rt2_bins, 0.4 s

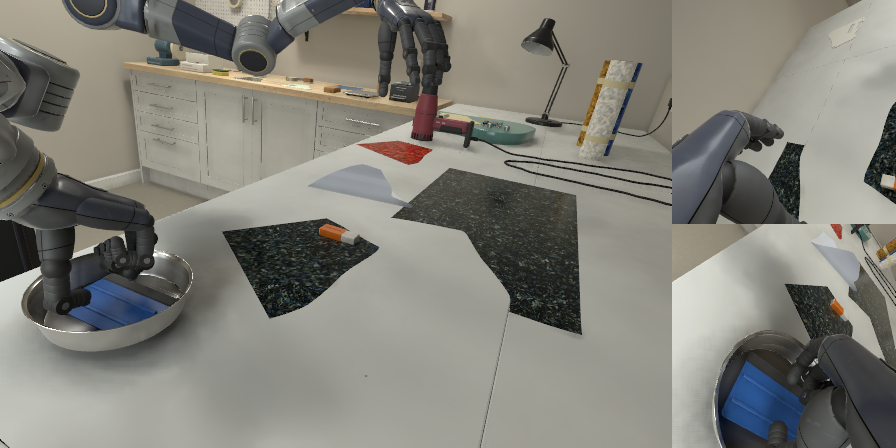R 558 -152 31, 13 2 -99, 0 100 2, 25, tips 15 18 107, 17 71 108, 6 45 67, -10 42 60, -22 41 53. L 690 259 231, 18 -18 -97, -69 68 -26, 96, tips 15 12 123, 21 -106 124, 4 -106 125, -13 -107 122, -28 -104 102. Camera 897 -363 282, -39 83 -41, 88 46 9

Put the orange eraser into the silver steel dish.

0 128 128 161 128 128 128 193 128 128 128 128 128 128 128 126 131 128 127 132 128 127 132 128 128 128 128 128 128 0 128 128 128 128 128 128 128 128 128 128 128 128 128 128 128
